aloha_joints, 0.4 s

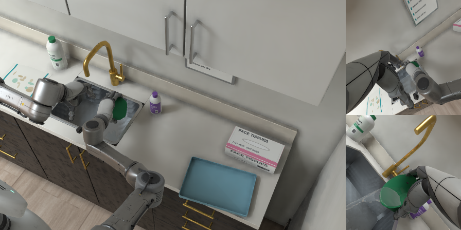R joints 62 15 -79 79 -9 -66 79, 751 116 85, 56 -5 -82, 79 33 52, 100, tips 10 -3 135, 26 117 131, 7 111 136, -11 107 132. L joints 81 55 -55 133 66 -101 89, 571 109 324, 0 0 -100, -100 0 0, 104, tips 9 10 133, 25 -112 135, 6 -113 135, -11 -113 131. Torso joints 755. Camera -79 -598 1549, 51 26 -82, 45 -89 0
[1.413, 0.967, -0.967, 2.327, 1.149, -1.754, 1.559, 1.00, 0.009, 0.010, 0.133, 0.025, -0.112, 0.135, 0.006, -0.113, 0.135, -0.011, -0.113, 0.131, 1.088, 0.254, -1.371, 1.386, -0.151, -1.149, 1.378, 0.97, 0.010, -0.003, 0.135, 0.026, 0.117, 0.131, 0.007, 0.111, 0.136, -0.011, 0.107, 0.132, 0.755]

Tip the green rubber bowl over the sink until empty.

[1.413, 0.967, -0.967, 2.326, 1.149, -1.754, 1.559, 1.00, 0.009, 0.010, 0.133, 0.025, -0.112, 0.135, 0.006, -0.113, 0.135, -0.011, -0.113, 0.131, 1.129, 0.187, -1.464, 1.328, -0.240, -1.269, 1.285, 0.83, 0.006, 0.036, 0.135, 0.024, 0.102, 0.135, 0.007, 0.094, 0.136, -0.011, 0.105, 0.132, 0.756]
